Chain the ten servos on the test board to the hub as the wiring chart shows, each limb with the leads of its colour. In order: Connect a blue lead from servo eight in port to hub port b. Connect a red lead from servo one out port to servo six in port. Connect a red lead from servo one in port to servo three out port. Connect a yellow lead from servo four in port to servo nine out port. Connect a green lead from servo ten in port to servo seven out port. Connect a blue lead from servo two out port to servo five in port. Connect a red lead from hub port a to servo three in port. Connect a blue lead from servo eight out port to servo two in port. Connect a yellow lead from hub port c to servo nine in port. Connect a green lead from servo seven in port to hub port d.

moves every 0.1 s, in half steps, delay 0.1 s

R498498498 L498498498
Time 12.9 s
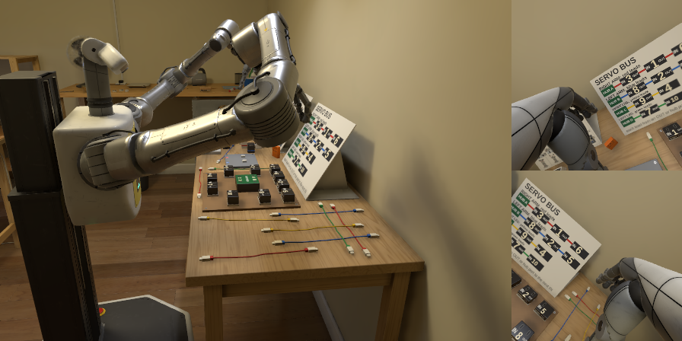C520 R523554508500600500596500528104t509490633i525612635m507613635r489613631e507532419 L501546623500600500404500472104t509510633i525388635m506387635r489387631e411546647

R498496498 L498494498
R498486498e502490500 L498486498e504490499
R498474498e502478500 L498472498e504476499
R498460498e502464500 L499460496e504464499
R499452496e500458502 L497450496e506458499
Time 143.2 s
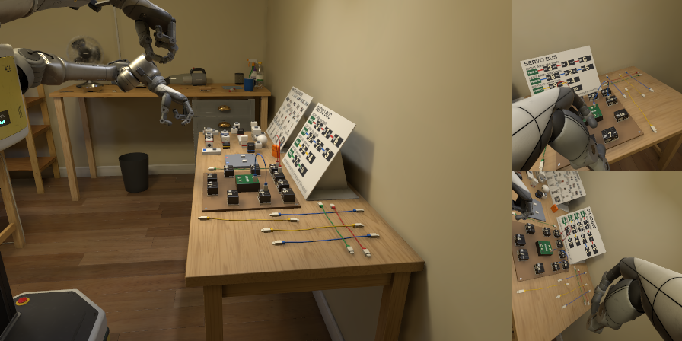C520 R448514471524593470579500562000t519545620i522558622m507548567r489547560e391491389 L436570548505591458401500487016t516472622i518426623m507453580r489457571e361537642

Rt500501499i500498498m500499504r500498504
Rt502511495i502489494m500499504 B499507500
Rt504518491i504482489m500500501r500500501 B499518500
Rt503514494i502487493m500501497r500501498 B498532500
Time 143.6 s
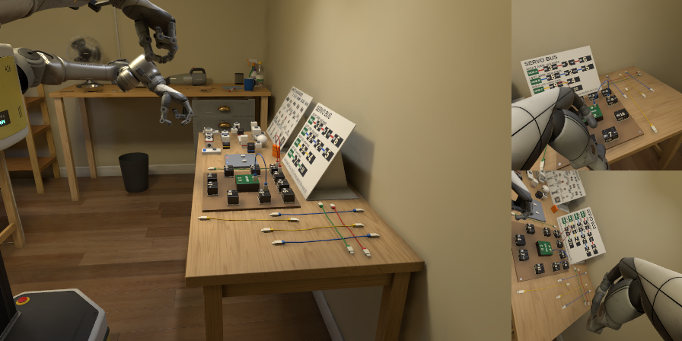C520 R447514472524593471579500562000t519546620i522557621m507548571r489545563e391491389 L435570549505591459401500487016t516472622i518426623m507453580r489457571e361537643

Rt501507497i501493496m500500497r500501497 B497543500
Rt500501500i501499500m500500497 B496554500
Rt499496502i500504502m500501497r500501497 B495561500
Rm500500501r500500501 B495566500
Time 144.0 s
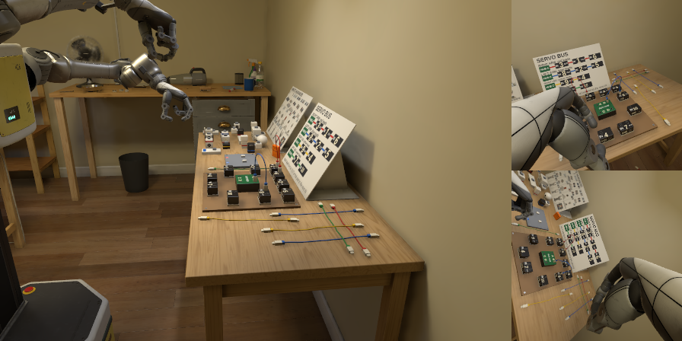C520 R444513491524593470578500562000t519545620i521557621m507548567r489546560e388491406 L432570568505591458401500487016t516472622i518426623m507453580r489457571e357537659

Rm500499504r500499503 B495567500
Rt501507497i501493496m500499505r500499504 B495565500
Rt503516493i503485491 B495562500
Rt504518491i504483490m500501499r500500499 B496554500
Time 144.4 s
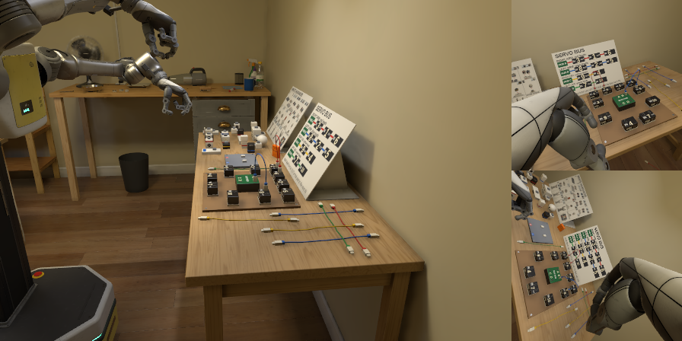C520 R438513518524593470579500562000t519545620i520557621m507548571r489545563e382491432 L426570595505591458401500487016t516472622i518426623m507453580r489457571e352537686

Rt502511495i503490495m500500497r500501497 B497545500
Rt501504498i502496498m500500497 B498533500
Rt500498501i499502502m500501497r500501497 B499520500
Rt499496501i496504502r500501499
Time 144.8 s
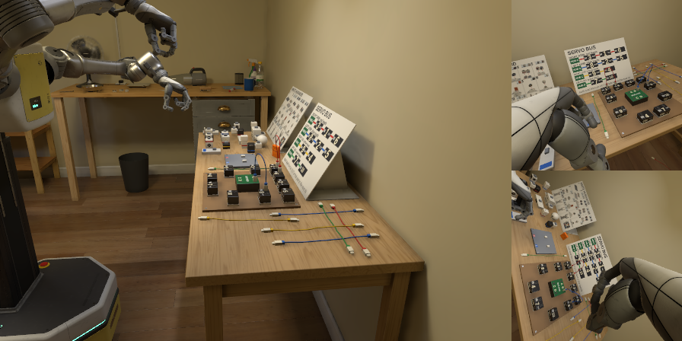C520 R435513535524592470579500562000t519545620i523556621m507548568r489546560e378491450 L423570612505590458401500487016t516472622i518426623m507453580r489457571e349537704

Ri498503501m500500502r500499502
Rt500501500i500499500m500499505r500498504
Rt502511496i502490495r500498504
Rt504518492i503483490m500500501r500500501
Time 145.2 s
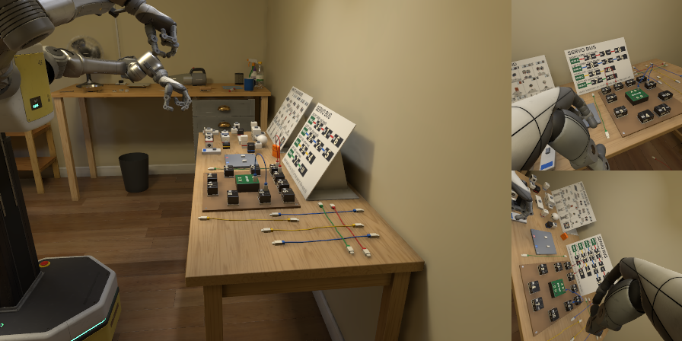C520 R435514534524593470579500562000t519545620i522557622m507548571r489545563e378491452 L423570612505591458401500487016t516472622i518426623m507453580r489457571e348537706

Rm500500498r500501498
Rt502509496i501491495m500500497r500501497
Rt500503499i501498499m500500497r500501497
Rt499497501i500503501m500501497r500501497
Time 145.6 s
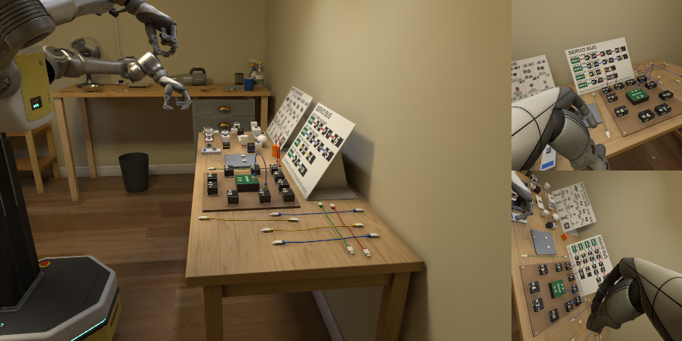C520 R435513535524593470579500562000t519546620i522556621m507548569r489546561e378491452 L423570612505591458401500487016t516472622i518426623m507453580r489457571e348537706

Rt499496501i498503501m500501500r500501500
Rt499492502i499507502m500499509r500498508
R497502496t499498502i499501502m500498513r500497512 L496498503
R496506487t499495501i499504501 L493498505
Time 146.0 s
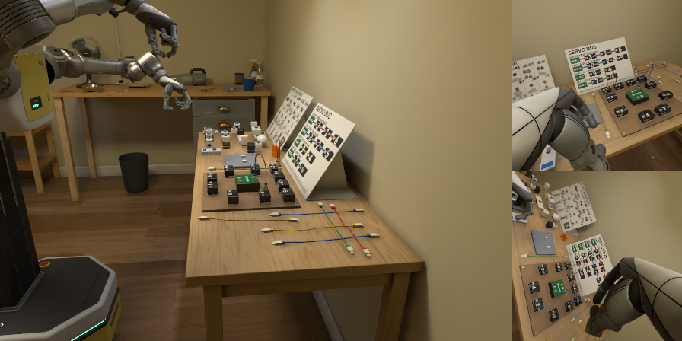C520 R435514535524593470579500562000t518540622i520562623m507547573r489545564e378491452 L423570612505591458401500487016t516472622i518426623m507453580r489457571e348537706

R495514473500502500500t501503498i501496497m500500503r500499503 L491498511
R493522459t500499500i500501500m500500501r500500501 L486496516
R492532440500504500500t500500501i499501501 L481496524
R491540428t499497501i498504501 L476496529
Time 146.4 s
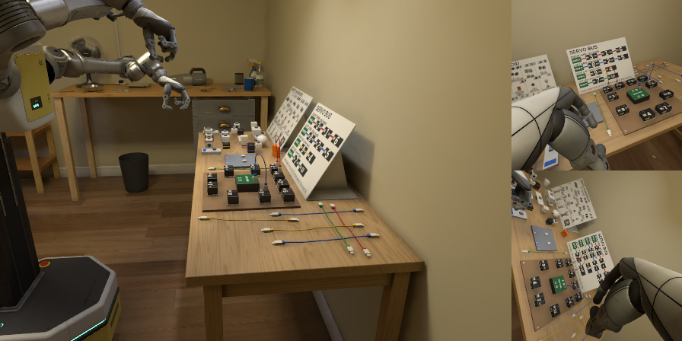C520 R434517529523593470579500561000t518540622i520562623m507547580r489544571e375493448 L421569615505591458401500487016t516472622i518426623m507453580r489457571e346536708

R491546416502504498500t499497500i499504500 L473496537
R490552408502506498500t500498500i500502500 L471496541
R488556404t500497500i500504500 L470496543
R490556404500506500500i500502500 L469494540
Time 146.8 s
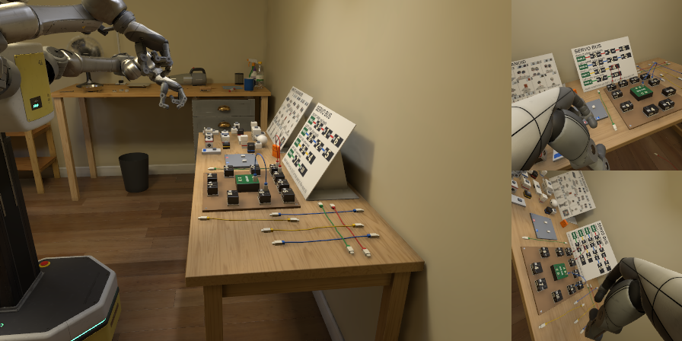C520 R433528511523593470581498558003t517537622i519566624m507547580r489544571e362498435 L415569622506591458401500487016t516472622i518426623m507453580r489457571e337533713

R490556404502506500500t499496500i499504500 L470496543
R490556404502506500500t500498500 L470496543
R489560412502506500500t499496500i499504500 L473496539
R490566422502510500500t500498500i500502500 L476496533
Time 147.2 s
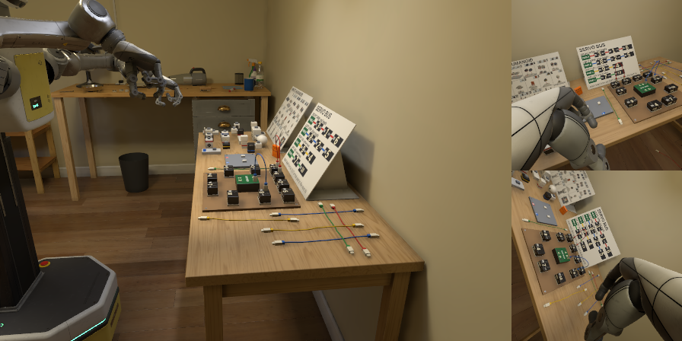C520 R431540492522593470583498555009t517533622i518570624m507547580r489544571e344500425 L410568631506591458401500487016t516472622i518426623m507453580r489457571e326529718

R490576436502512498500t500497500i500503500 L480496528
R491584448502516498500i500501500 L485498522
R489592464502520498500t500499500 L490498515
R489598474504522499500 L493498507
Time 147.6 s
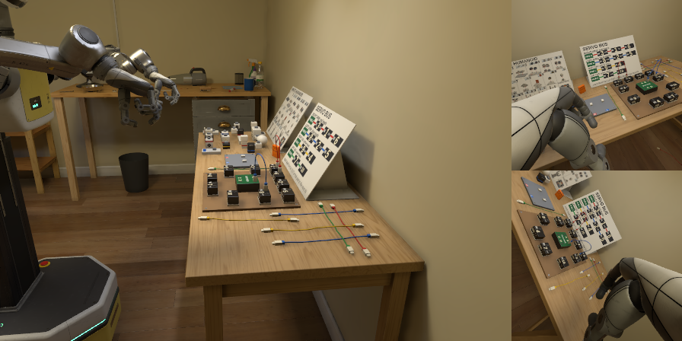C520 R429556479519593470588497547014t516530622i518573624m507547580r489544571e333500421 L406568636505591458401500487016t516472622i518426623m507453580r489457571e318524721

R490604485504522497500i500499500
R489608489504524497500e528540500
R489610491504526497500i500499500
R489608491506526497500
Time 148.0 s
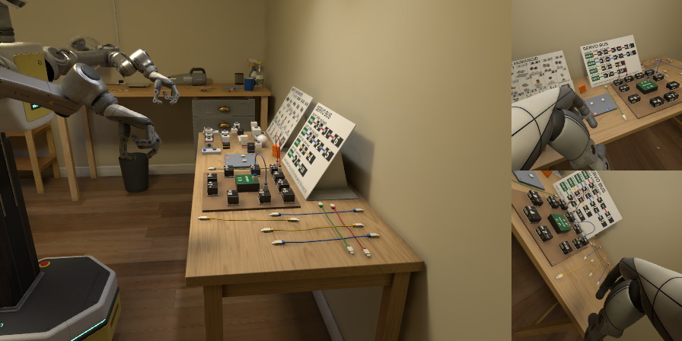C520 R427578476516594470595494531013t516530622i518572624m507547580r489544571e335506420 L406568637505591458401500487016t516472622i518426623m507453580r489457571e317524721

R489608491506526499500 L498500502
R489608491504526499500
R489606492504526497500
R491602495506528497500
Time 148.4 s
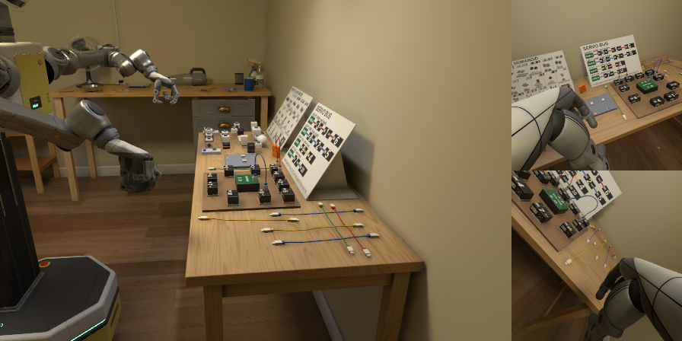C520 R425600474511595471599492513013t516530622i518572624m507547580r489544571e341518420 L406568637505591458401500487016t516472622i518426623m507453580r489457571e316523721

R491596495506532497500e532578514
R490592497506534497500
R490588499506534497500
R490586501506536497500
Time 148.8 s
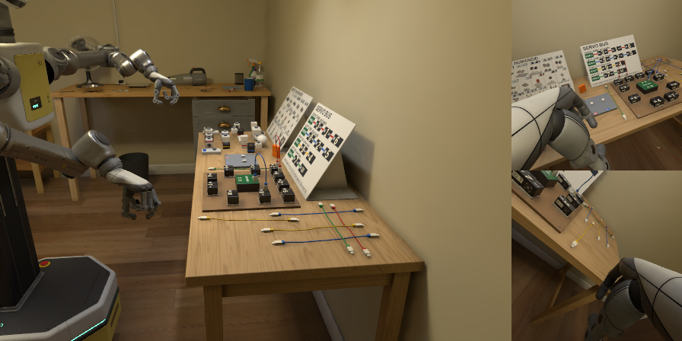C520 R424620473507596474599490489013t516530622i518572624m507547580r489544571e347534422 L406568637505591458401500487016t516472622i518426623m507453580r489457571e316524721

R490584501506538497500
R492582503506538497500
R492582501507538495500e518576533
R492582501507538495500
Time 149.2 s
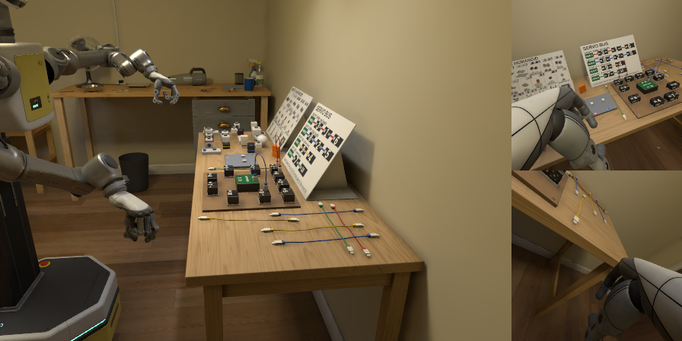C520 R422640473503598479591489460013t516530622i518572624m507547580r489544571e351555429 L406568637505591458401500487016t516472622i518426623m507453580r489457571e316524721

R492580501506538497500
R490582501508538497500
R490582501506538497500e505570539
R490582501506538497500e505566541
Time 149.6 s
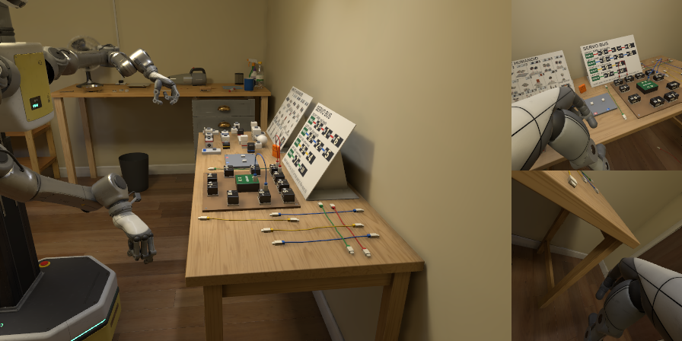C520 R420656473500599484578490439013t516530622i518572624m507547580r489544571e351566434 L406568637505591458401500487016t516472622i518426623m507453580r489457571e316523721

R492582501506538497500e502566543 L498498500
R492582501509538495500e498566546
R490582501509538495500e498562548
R490582501507538495500e497560550
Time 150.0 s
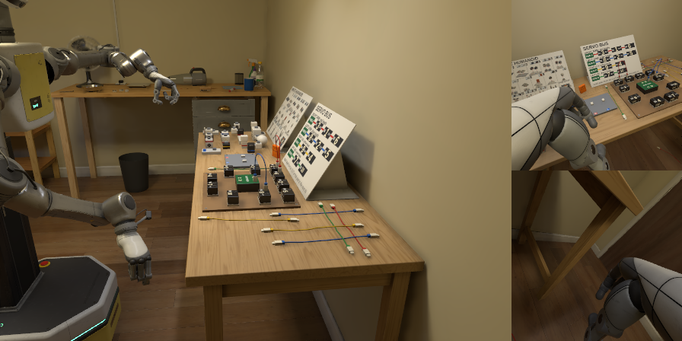C520 R419673474498599490559493419013t516530622i518572624m507547580r489544571e351579442 L406568637505591458401500487016t516472622i518426623m507453580r489457571e316524721

R490582501506538497500e499560554
R492580501506538497500e499556556
R490576501506536497500e497550556
R490570501506532497500e497546554
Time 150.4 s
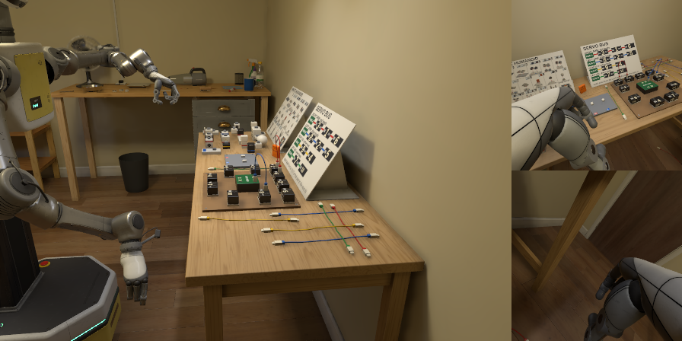C520 R417690474498600495535496406013t516530622i518572624m507547580r489544571e351591453 L406568637505591458401500487016t516472622i518426623m507453580r489457571e316523721

R492558501506526497500e500536546
R494546501504522497500e503528541
R496532499503516496500
R498520500500510498500
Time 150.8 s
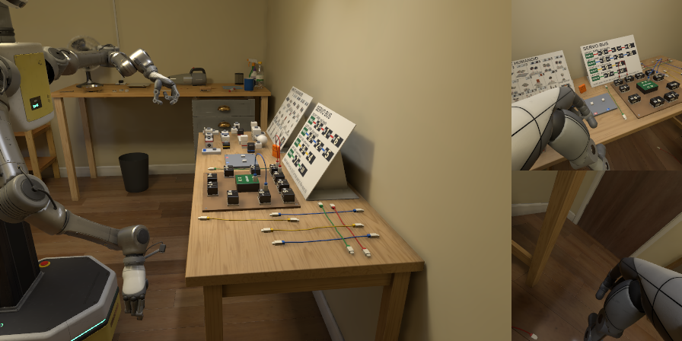C520 R415703474500600500516500401013t516530622i518572624m507547580r489544571e350600464 L406568637505591458401500487016t516472622i518426623m507453580r489457571e316523721

R498508500
hold
hold
R500500500
R500504500 L498502500
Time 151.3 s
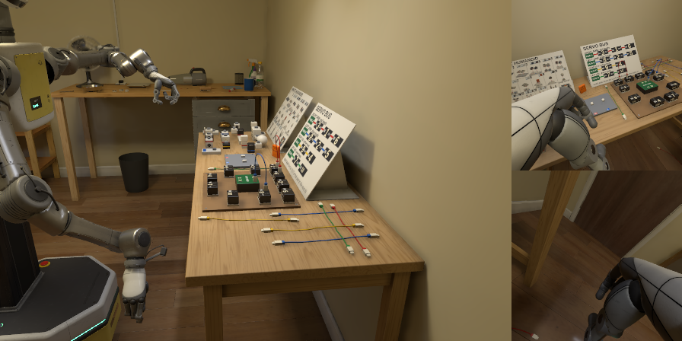C520 R415704474500600500514500401013t516530622i518572624m507547580r489544571e351601465 L406568637505591458401500487016t516472622i518426623m507453580r489457571e316523721

R500510500e502512500 L498510500e502508498
R498516498e500520498 L498518500e502516498
R498524498e500526498 L498524498e502526498
R498530500e502530502 L498528498e502532498
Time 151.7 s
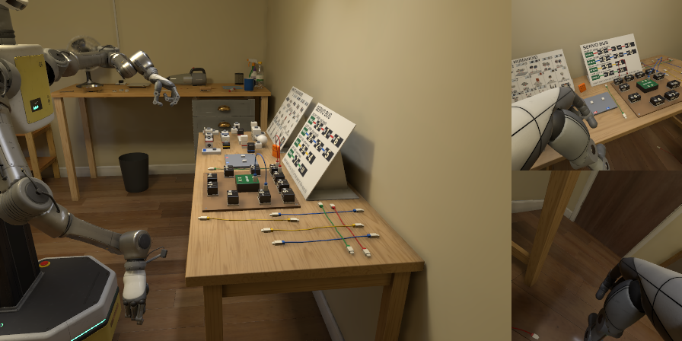C520 R415707474500600499514499401013t516530622i518572624m507547580r489544571e351604465 L406571637505591458401500487016t516472622i518426623m507453580r489457571e316526721

R500538502e502540502 L498538500e502542500
R500542500e502546502 L498544500e502548500
R500548500e501548504 L498548500e502552500
R498554498e501550508 L498552500e502554500
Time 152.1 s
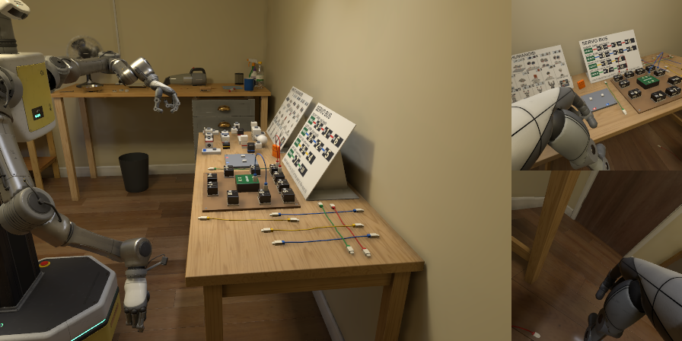C520 R415714475500600500514500401013t516530622i518572624m507547580r489544571e351611465 L406578637505591458401500487016t516472622i518426623m507453580r489457571e316533721

R498554500e501550510 L498554500e502554500
R498550500e501548508 L498550498e504552499
R500544500e501546504 L498544498e504548499
R500540498e500546500 L498542500e502546500
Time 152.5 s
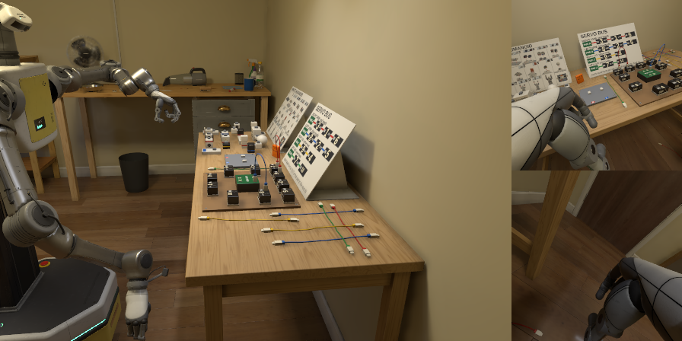C520 R415727474500600500514500401013t516530622i518572624m507547580r489544571e351623466 L406590637505591458401500487016t516472622i518426623m507453580r489457571e317546721

R500540500e500546500 L498542500e502546500
R498544500e500546500 L498542500e502548500
R498546500e502546502 L498544498e502548498
R500546498e502546502 L498546498e502550498
